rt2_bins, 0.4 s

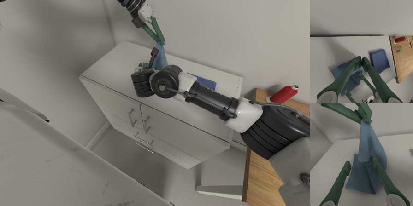R 639 290 862, 77 40 -50, 37 -92 -16, 72. L 742 279 958, 30 -52 -80, -34 -84 42, 3. Camera 222 34 1276, 50 26 -83, 47 -88 0

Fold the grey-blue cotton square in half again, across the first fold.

0 150 133 122 128 128 128 107 128 128 128 128 128 128 250
